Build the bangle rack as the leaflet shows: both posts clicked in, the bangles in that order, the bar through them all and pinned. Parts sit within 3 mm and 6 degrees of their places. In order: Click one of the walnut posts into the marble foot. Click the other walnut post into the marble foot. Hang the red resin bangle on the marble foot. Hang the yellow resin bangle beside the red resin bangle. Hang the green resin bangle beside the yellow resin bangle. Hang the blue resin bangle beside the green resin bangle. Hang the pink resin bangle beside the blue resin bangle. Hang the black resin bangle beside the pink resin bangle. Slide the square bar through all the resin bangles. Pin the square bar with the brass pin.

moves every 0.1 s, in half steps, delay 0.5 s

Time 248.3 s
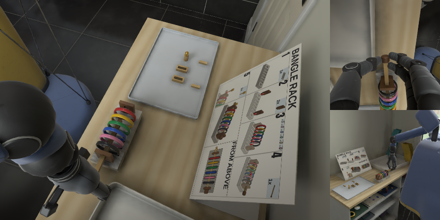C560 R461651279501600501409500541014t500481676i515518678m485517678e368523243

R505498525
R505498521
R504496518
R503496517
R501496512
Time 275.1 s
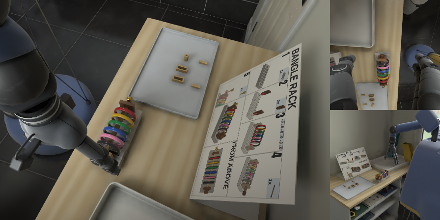C560 R460620290500600500408500540152t500408676i515591678m485591678e365505246

hold
hold
hold
hold
hold
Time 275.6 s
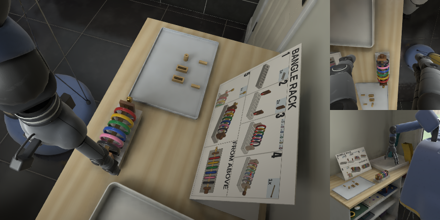C560 R460620290500600500408500540152t500408676i515591678m485591678e365505246

done
